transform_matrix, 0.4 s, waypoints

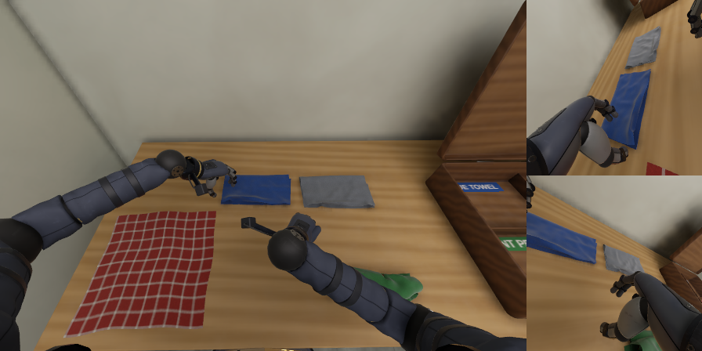R 385 -90 87, 5 -3 -100, 86 -50 6, 56, tips 15 11 125, 23 82 125, 6 83 125, -10 40 66, -22 39 60. L 560 136 88, 4 -4 -100, -67 74 -5, 56, tips 15 -11 124, 24 -82 125, 7 -82 125, -10 -40 66, -21 -39 59. Base. Head 0 50. Camera 127 0 670, 64 0 -77, 0 -100 0
right matrix: 0.503 0.863 0.046 0.385 0.865 -0.502 -0.031 -0.090 -0.004 0.055 -0.998 0.087; gripper: 0.056; thumb: 0.015 0.011 0.125; index: 0.023 0.082 0.125; middle: 0.006 0.083 0.125; ring: -0.010 0.040 0.066; little: -0.022 0.039 0.060
left matrix: -0.743 -0.668 0.037 0.560 -0.669 0.742 -0.040 0.136 -0.001 -0.055 -0.999 0.088; gripper: 0.056; thumb: 0.015 -0.011 0.124; index: 0.024 -0.082 0.125; middle: 0.007 -0.082 0.125; ring: -0.010 -0.040 0.066; little: -0.021 -0.039 0.059
base: 0.000 0.000 0.000
head: 0.000 0.872

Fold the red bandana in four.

right matrix: 0.503 0.863 0.046 0.386 0.865 -0.502 -0.031 -0.089 -0.004 0.055 -0.998 0.087; thumb: 0.015 0.012 0.125; middle: 0.006 0.082 0.125; little: -0.021 0.039 0.059
left matrix: -0.743 -0.668 0.037 0.561 -0.670 0.742 -0.040 0.137 -0.001 -0.055 -0.999 0.088; thumb: 0.015 -0.012 0.124; little: -0.020 -0.039 0.059
base: 0.000 0.000 0.099
head: 0.000 0.875
